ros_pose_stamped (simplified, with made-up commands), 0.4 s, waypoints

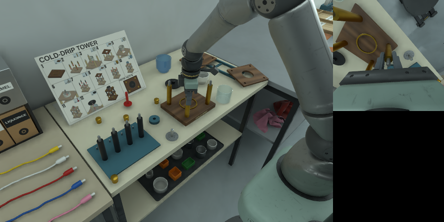R 514 22 115, 0 0 -100, -76 64 0, 21. Base. Camera 30 561 690, 57 -49 -66, -65 -76 1
pose: {position: {x: 0.5143, y: 0.0219, z: 0.1151}, orientation: {x: -0.422, y: 0.907, z: 0.000, w: 0.001}}
gripper: {position: 0.0212}
base: {forward: 0.0000, left: 0.0000, turn_left: 0.000}

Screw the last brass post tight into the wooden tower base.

pose: {position: {x: 0.5133, y: 0.0223, z: 0.1150}, orientation: {x: -0.221, y: 0.975, z: 0.000, w: 0.001}}
gripper: {position: 0.0362}
